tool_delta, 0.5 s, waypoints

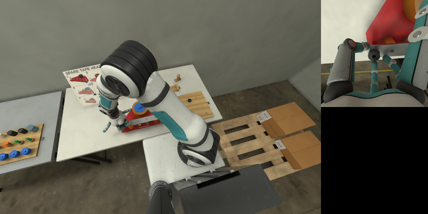R -266 792 305, 0 100 0, 71 0 -70, 47, tips 0 -32 147, 113 -37 129, 18 26 146, -19 25 146, -111 -36 131. Base. Head -15 61. Camera 1776, 0 87 49, 100 0 0

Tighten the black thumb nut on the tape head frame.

R500499500500499490496t500504500i500500500m498497500r502497500l498499498 B500500500
